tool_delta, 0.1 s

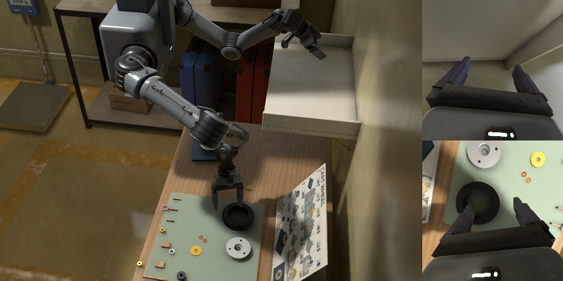R 41 1368 1086, 2 90 -44, -96 -11 -26, 88. L 424 997 1600, 65 71 27, -5 -31 95, 94. Base. Camera 1459, -1 69 73, 100 2 0

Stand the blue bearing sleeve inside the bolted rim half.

R546504526497506507500 L500500500500500500500 B500500500
